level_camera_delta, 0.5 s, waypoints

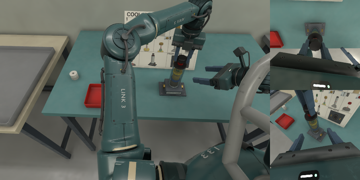R 273 439 409, -55 56 62, 74 -1 67, 80. L 197 419 480, 0 100 0, 96 0 -28, 38. Base. Camera 1483, 0 80 60, 100 0 0

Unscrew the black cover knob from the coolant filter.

R500500501500500500500 L501501502500372500489 B500500500
